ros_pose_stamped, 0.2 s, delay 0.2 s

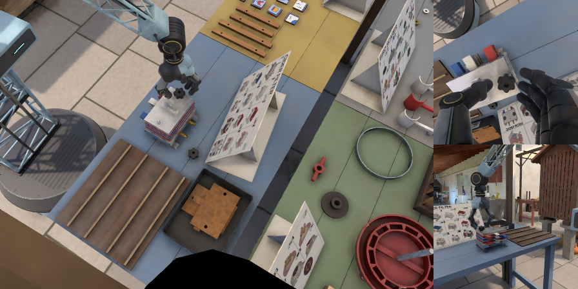R 693 315 155, 0 0 -100, 53 85 0, 52, tips 0 -39 176, 30 36 178, 0 36 178, -30 36 178. Base. Camera 1105 -264 1222, -16 38 -91, 89 45 3
pose: {position: {x: 0.6933, y: 0.3149, z: 0.1546}, orientation: {x: -0.278, y: -0.961, z: 0.002, w: 0.000}}
gripper: {position: 0.0523}
thumb: {thumb_x: 0.0000, thumb_y: -0.0393, thumb_z: 0.1758}
index: {index_x: 0.0303, index_y: 0.0360, index_z: 0.1781}
middle: {middle_x: 0.0000, middle_y: 0.0364, middle_z: 0.1783}
ring: {ring_x: -0.0303, ring_y: 0.0362, ring_z: 0.1780}
base: {forward: 0.0000, left: 0.0000, turn_left: 0.000}

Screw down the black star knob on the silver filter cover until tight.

pose: {position: {x: 0.6948, y: 0.3137, z: 0.1484}, orientation: {x: 0.140, y: -0.990, z: 0.000, w: 0.002}}
gripper: {position: 0.0521}
thumb: {thumb_x: 0.0000, thumb_y: -0.0395, thumb_z: 0.1757}
index: {index_x: 0.0303, index_y: 0.0355, index_z: 0.1780}
middle: {middle_x: 0.0000, middle_y: 0.0362, middle_z: 0.1784}
ring: {ring_x: -0.0303, ring_y: 0.0359, ring_z: 0.1782}
base: {forward: 0.0000, left: 0.0001, turn_left: 0.000}
